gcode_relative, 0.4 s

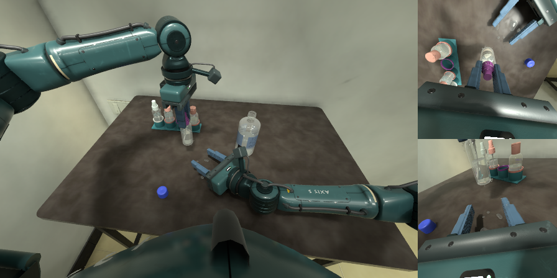R 424 53 34, 63 75 -21, 76 -65 0, 56. L 471 109 143, 0 0 -100, -98 19 0, 22. Base. Head 5 45. Camera 110 7 436, 70 6 -71, 9 -100 0

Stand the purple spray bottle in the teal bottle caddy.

T2 G91 G1 X41.4 Y31.2 Z4.1 A0.0 B0.0 C15.9 S0.0
